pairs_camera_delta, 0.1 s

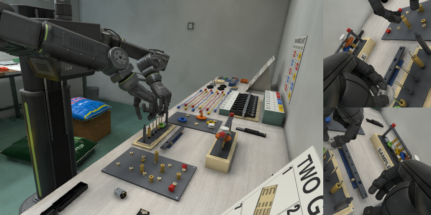R -55 29 695, -5 94 33, 99 1 14, 18, tips 12 24 105, 20 55 106, 5 55 105, -9 33 56, -18 33 50. L -9 16 825, 1 95 30, -59 -24 77, 6, tips 13 -30 104, 20 -48 105, 5 -49 105, -9 -35 50, -18 -34 45. Base. Camera 377, 6 -94 -33

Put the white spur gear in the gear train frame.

R: position x=+0 y=+0 z=+0 thumb thumb_x=+0 thumb_y=+0 thumb_z=+0 index index_x=+0 index_y=+0 index_z=+0 middle middle_x=+0 middle_y=+0 middle_z=+0 ring ring_x=+0 ring_y=+0 ring_z=-1 little little_x=+0 little_y=+0 little_z=+0 | L: position x=+0 y=+3 z=+1 rotation rx=-0.1 ry=+0.1 rz=-0.1 grip=-6 thumb thumb_x=+0 thumb_y=-5 thumb_z=-2 index index_x=+0 index_y=+1 index_z=+0 middle middle_x=+0 middle_y=+3 middle_z=-1 ring ring_x=+0 ring_y=+0 ring_z=+0 little little_x=+0 little_y=+0 little_z=-1 | base forward=+0 left=+0 turn_left=+0.0
